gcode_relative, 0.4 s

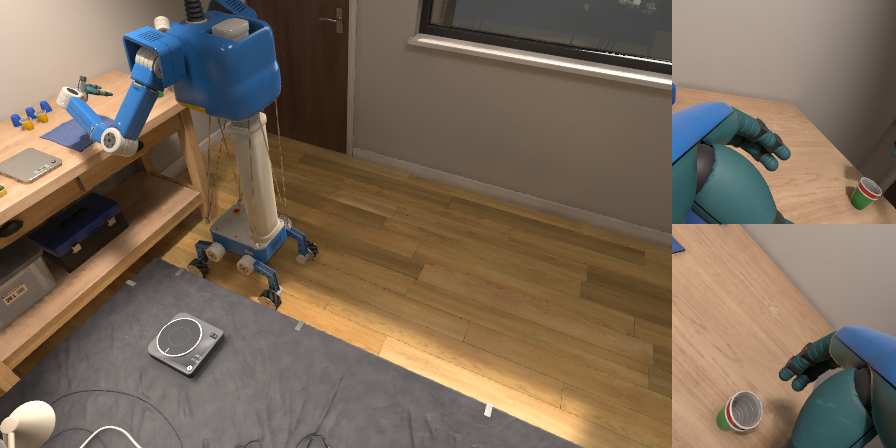R 531 -155 309, -2 -3 -100, 100 5 -2, 80, tips 15 -1 124, 21 94 126, 4 95 125. L 528 166 321, -16 -89 -42, -99 17 0, 70, tips 15 -5 125, 21 -89 125, 4 -90 126. Base. Camera -1186 1266 1169, 33 -65 -68, -89 -45 0

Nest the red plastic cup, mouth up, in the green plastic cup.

M2
